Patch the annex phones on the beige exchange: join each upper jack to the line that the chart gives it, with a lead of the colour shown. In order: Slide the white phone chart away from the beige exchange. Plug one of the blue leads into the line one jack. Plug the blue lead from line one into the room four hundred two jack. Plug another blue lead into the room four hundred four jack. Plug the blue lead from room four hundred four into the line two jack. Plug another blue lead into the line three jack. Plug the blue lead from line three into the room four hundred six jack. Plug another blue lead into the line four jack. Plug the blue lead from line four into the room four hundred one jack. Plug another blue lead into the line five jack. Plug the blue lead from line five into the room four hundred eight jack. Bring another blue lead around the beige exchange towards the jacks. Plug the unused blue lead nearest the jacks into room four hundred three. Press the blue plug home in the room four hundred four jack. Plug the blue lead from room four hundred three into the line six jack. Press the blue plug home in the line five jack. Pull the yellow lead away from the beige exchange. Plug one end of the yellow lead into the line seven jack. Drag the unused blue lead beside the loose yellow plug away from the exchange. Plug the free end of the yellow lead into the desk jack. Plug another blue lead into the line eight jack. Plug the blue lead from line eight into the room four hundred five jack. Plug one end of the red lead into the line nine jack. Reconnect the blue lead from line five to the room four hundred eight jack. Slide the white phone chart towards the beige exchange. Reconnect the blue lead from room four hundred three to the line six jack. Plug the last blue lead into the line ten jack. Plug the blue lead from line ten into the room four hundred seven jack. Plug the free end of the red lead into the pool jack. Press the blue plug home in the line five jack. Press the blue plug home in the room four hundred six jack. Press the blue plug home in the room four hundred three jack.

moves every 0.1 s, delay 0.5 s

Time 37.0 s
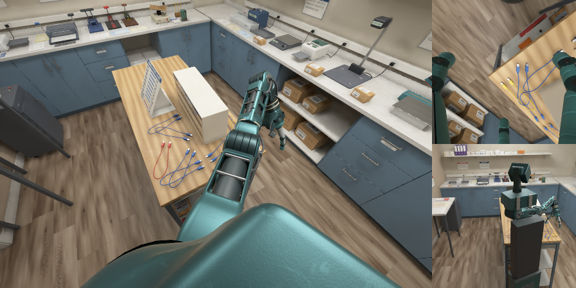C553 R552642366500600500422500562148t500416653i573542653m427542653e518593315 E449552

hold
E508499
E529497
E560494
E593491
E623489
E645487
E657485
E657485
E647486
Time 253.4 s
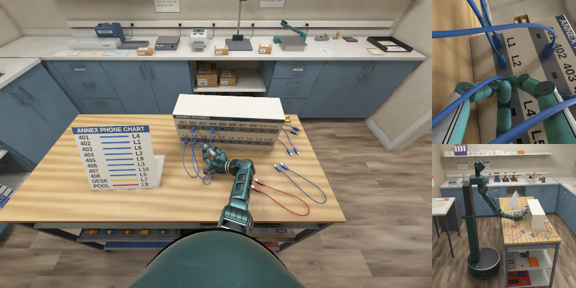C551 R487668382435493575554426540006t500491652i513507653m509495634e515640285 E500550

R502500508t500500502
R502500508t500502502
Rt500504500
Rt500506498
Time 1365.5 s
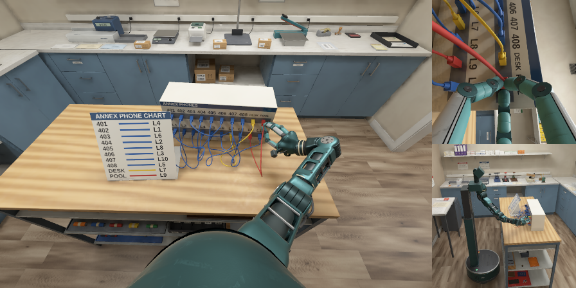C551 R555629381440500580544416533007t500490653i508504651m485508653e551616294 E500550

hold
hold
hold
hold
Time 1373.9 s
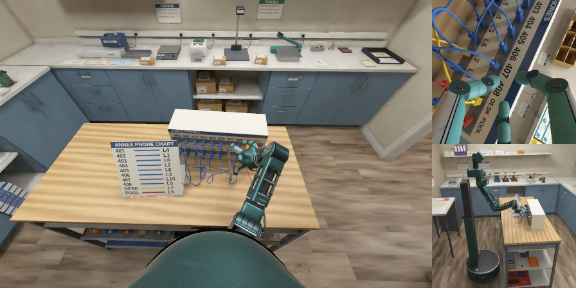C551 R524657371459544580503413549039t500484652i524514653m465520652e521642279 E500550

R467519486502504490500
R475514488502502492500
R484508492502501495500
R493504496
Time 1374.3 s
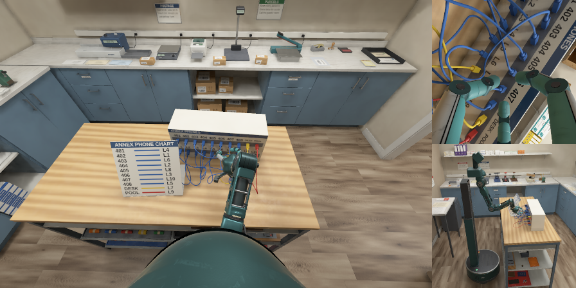C551 R510667367475550583494413550039t500484652i524514653m465520652e509648268 E500550

hold
hold
R500503505
R500505510499500499500
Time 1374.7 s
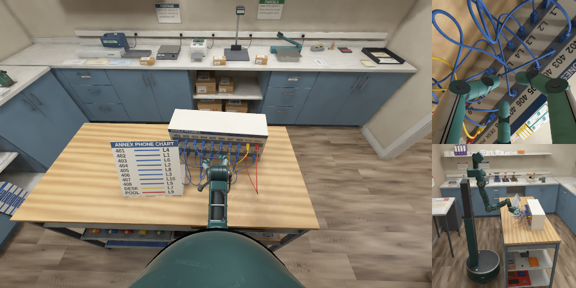C551 R498674361488550586484414548039t500484652i524514653m465520652e502651258 E500550

R500508514
R501509515
R501511514
R501510514
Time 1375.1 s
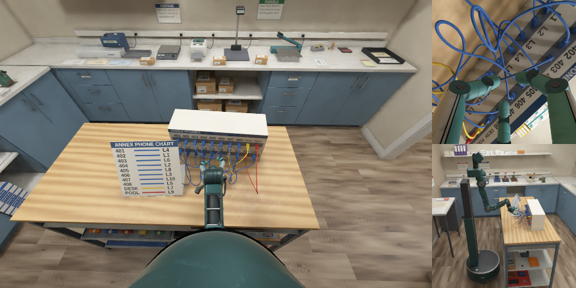C551 R496675360489549586483413547039t500484652i524514653m465520652e502652256 E500550

R501510513
R500509512
R500509512
R500508512
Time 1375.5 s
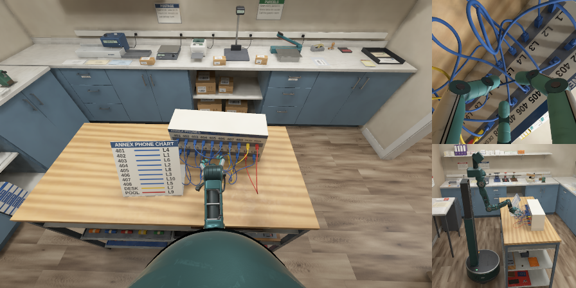C551 R496679365489550586482414548039t500484652i524514653m465520652e502651260 E500550

R501508512
R501509511
R501508510
R500507508
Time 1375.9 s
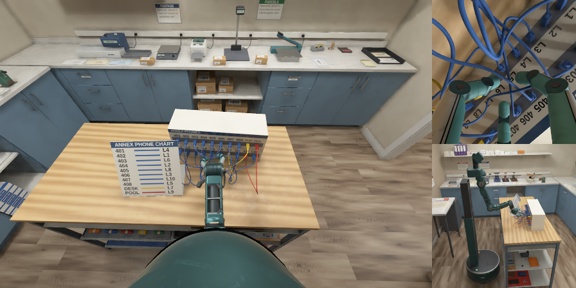C551 R496683371489550586482414548039t500484652i524514653m465520652e501650264 E500550

hold
R500501501
hold
hold
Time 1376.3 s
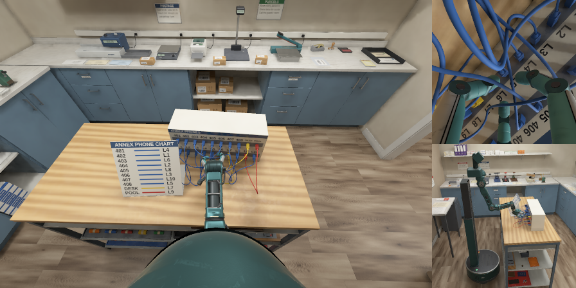C551 R496686376489550586482414547039t500484652i524514653m465520652e501648269 E500550

hold
R501503504
R501506508501500501500
R501506510
R501506509
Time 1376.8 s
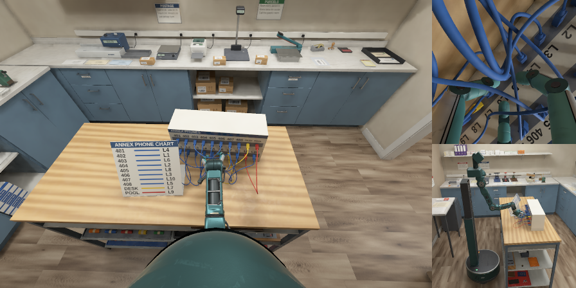C551 R496688378489550586482414548039t500484652i524514653m465520652e501648271 E500550

R501504507
R501504504
R501502502
hold
hold
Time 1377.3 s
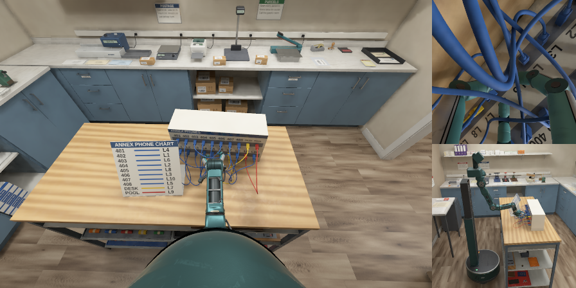C551 R496690380489549586483413547039t500484652i524514653m465520652e502647273 E500550

hold
Rt500508500i491495501
Ri489493499
Ri487493498
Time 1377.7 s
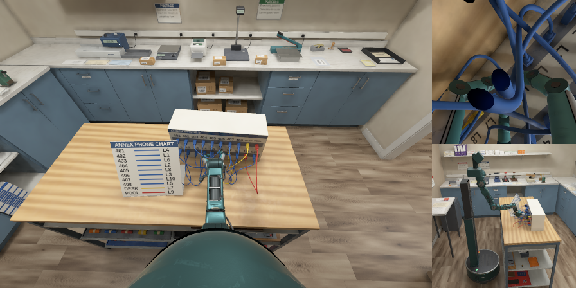C551 R497692383489549587483413547039t500484652i524514653m465520652e502646275 E500550

Ri486492495
Rt500502499i486492494
Rt500503499i485491493
Rt500504498i485491492
Rt500505497
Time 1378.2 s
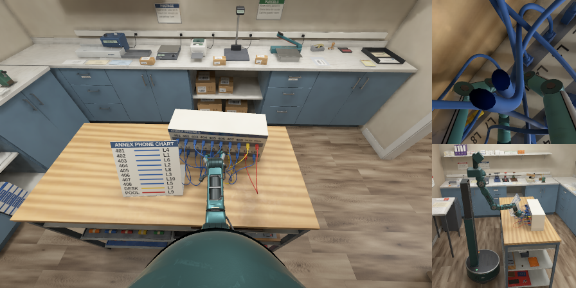C551 R497692383489549587483413547031t500490653i518510653m465520652e502646275 E500550

Rt500507496
Rt500508496
hold
hold
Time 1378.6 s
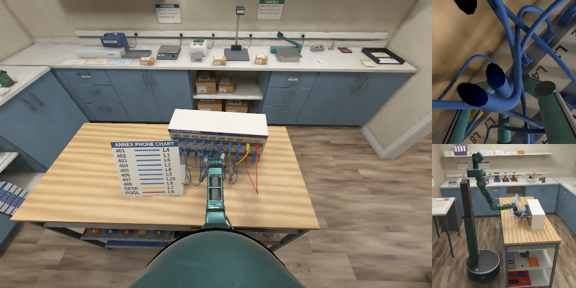C551 R497691383489549587483413547026t500490653i513507653m465520652e502646275 E500550

R501501503
R501501505
R502501506
R502501507
R503501508
R503501509
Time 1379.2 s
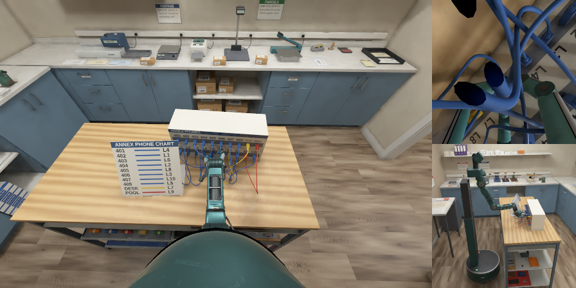C551 R497691383488549587483413546026t500491653i513507653m465520652e502646275 E500550

R503501509t500501500
Rt500502500
R503501510
Rt500505498
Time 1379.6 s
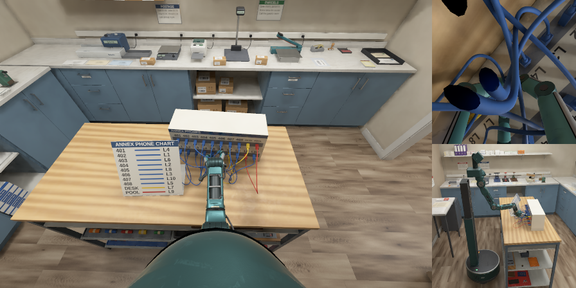C551 R496691384488549586483413547026t500491653i512507653m465520652e502646277 E500550

Rt500507497
Rt500509496
R504501509
hold
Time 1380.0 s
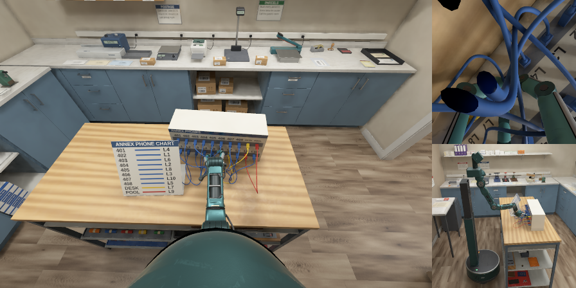C551 R496691384488549586483413547026t500490653i512507652m465520652e502645278 E500550

R505502510
R506502510
R507501510
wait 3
R504502511
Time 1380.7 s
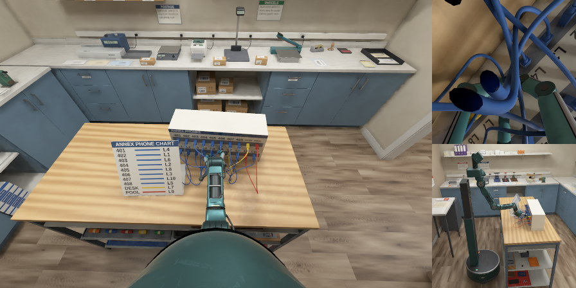C551 R496691384487549586482413547026t500491653i512507652m465520652e502645278 E500550

hold
R504502512t500501499
hold
Rt500503497
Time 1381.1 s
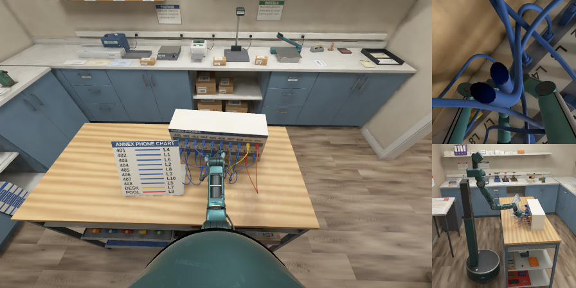C551 R497691385487549586482413547026t500491653i513507652m465520652e503645278 E500550

Rt500505497
R504502511t500507497
Rt500509497
hold
